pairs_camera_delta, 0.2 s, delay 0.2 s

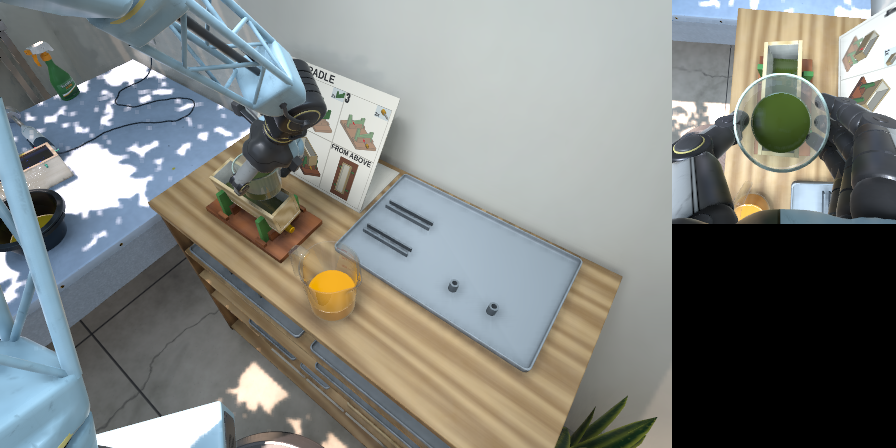R -163 -113 818, -36 29 89, 63 -63 46, 87, tips 0 -59 176, 30 47 178, 0 52 178, -30 44 178. Base. Camera 756, -4 -63 -78

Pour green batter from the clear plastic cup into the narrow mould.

position x=+2 y=+2 z=-1 rotation rx=+2.1 ry=-2.1 rz=+1.5 grip=-15 thumb thumb_x=+0 thumb_y=+8 thumb_z=+0 index index_x=+0 index_y=-7 index_z=-1 middle middle_x=+0 middle_y=-4 middle_z=+0 ring ring_x=+0 ring_y=-6 ring_z=-1 | base forward=+0 left=+0 turn_left=+0.0
